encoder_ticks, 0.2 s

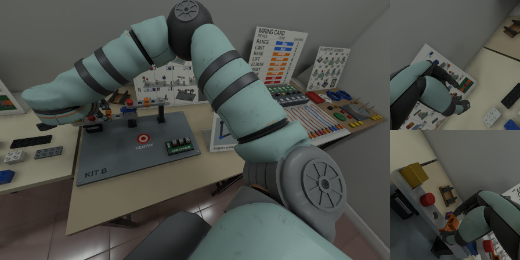R joints 122 37 -108 97 -145 105 -106, 587 -100 890, 3 -30 -95, 91 -38 15, 19, tips 13 16 105, 12 60 105, 5 37 53. L joints 102 57 -55 69 111 -87 32, 688 192 1056, 3 0 -100, -88 48 -3, 18, tips 13 -18 104, 13 -61 105, 5 -37 62. Torso joints 154. Base. Head -44 41. Camera 182 -57 1258, 36 -52 -77, -67 -72 17
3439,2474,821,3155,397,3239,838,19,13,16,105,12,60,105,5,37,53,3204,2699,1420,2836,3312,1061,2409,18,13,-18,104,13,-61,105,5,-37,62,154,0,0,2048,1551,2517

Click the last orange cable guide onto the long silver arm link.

3434,2474,821,3157,392,3235,847,4,13,28,102,14,49,102,5,37,54,3204,2699,1420,2836,3312,1061,2409,18,13,-19,104,13,-60,105,5,-37,61,153,0,0,2048,1552,2517
